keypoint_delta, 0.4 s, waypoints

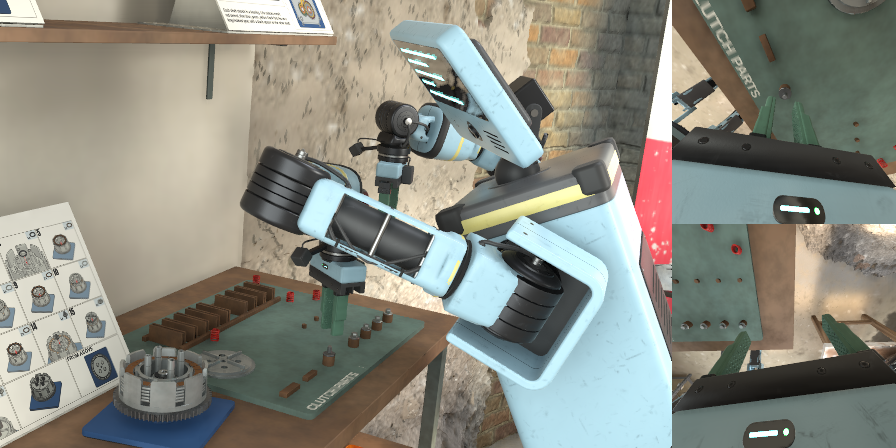R 144 411 1794, 0 100 0, 23 0 97, 100. L 39 519 1408, 0 100 0, -49 0 87, 24. Base. Camera 602, 2 24 97, 100 -9 0

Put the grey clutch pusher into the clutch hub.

L500511499503499496498499505 B500500500
